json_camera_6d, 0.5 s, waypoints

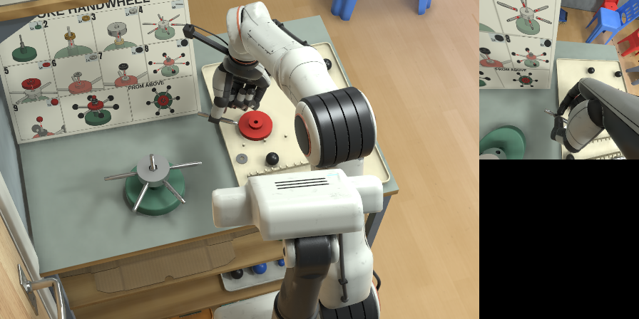R -51 -84 1654, -31 85 42, 22 -36 91, 0, tips 25 55 154, 26 79 156, 9 63 92, -15 60 82, -31 58 74. Base. Camera 2333, 3 -54 -84
{"arm": {"position": [-0.051, -0.084, 1.654], "rotation": [-0.924, -0.376, 0.073, 0.220, -0.363, 0.906], "gripper": 0.000, "thumb": [0.025, 0.055, 0.154], "index": [0.026, 0.079, 0.156], "middle": [0.009, 0.063, 0.092], "ring": [-0.015, 0.060, 0.082], "little": [-0.031, 0.058, 0.074]}, "base": [0.000, 0.000, 0.000]}

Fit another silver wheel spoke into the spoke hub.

{"arm": {"position": [-0.097, -0.067, 1.636], "rotation": [-0.945, 0.151, -0.289, -0.321, -0.595, 0.737], "gripper": 0.000, "thumb": [0.025, 0.057, 0.153], "index": [0.027, 0.077, 0.155], "middle": [0.009, 0.063, 0.092], "ring": [-0.014, 0.060, 0.082], "little": [-0.030, 0.058, 0.075]}, "base": [0.000, 0.000, 0.000]}
